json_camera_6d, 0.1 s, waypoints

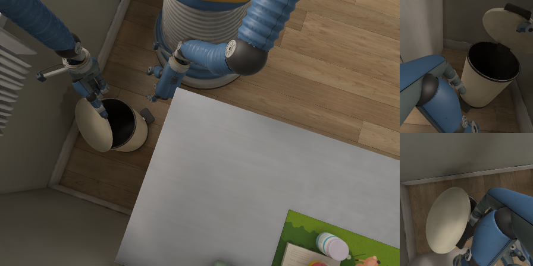R -393 -102 1109, 32 76 56, -41 -42 81, 55, tips 26 19 198, 27 130 199, 11 70 119, -18 65 106. L -236 -228 1322, -59 -14 79, 5 -99 -15, 55, tips 26 -19 198, 26 -130 200, 11 -70 120, -19 -65 107. Camera 1659, 1 -12 -99
{"right": {"position": [-0.393, -0.102, 1.109], "rotation": [-0.853, 0.490, -0.178, -0.410, -0.419, 0.810], "gripper": 0.055, "thumb": [0.026, 0.019, 0.198], "index": [0.027, 0.130, 0.199], "middle": [0.011, 0.070, 0.119], "ring": [-0.018, 0.065, 0.106]}, "left": {"position": [-0.236, -0.228, 1.322], "rotation": [-0.804, 0.049, -0.592, 0.046, -0.988, -0.145], "gripper": 0.055, "thumb": [0.026, -0.019, 0.198], "index": [0.026, -0.130, 0.200], "middle": [0.011, -0.070, 0.120], "ring": [-0.019, -0.065, 0.107]}}

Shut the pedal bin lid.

{"right": {"position": [-0.343, -0.126, 1.163], "rotation": [-0.857, 0.480, -0.190, -0.415, -0.421, 0.806], "gripper": 0.055, "thumb": [0.026, 0.019, 0.198], "index": [0.027, 0.130, 0.200], "middle": [0.011, 0.070, 0.119], "ring": [-0.018, 0.065, 0.106]}, "left": {"position": [-0.236, -0.228, 1.322], "rotation": [-0.801, 0.054, -0.597, 0.039, -0.989, -0.143], "gripper": 0.054, "thumb": [0.026, -0.019, 0.198], "index": [0.026, -0.130, 0.200], "middle": [0.011, -0.070, 0.120], "ring": [-0.019, -0.065, 0.107]}}
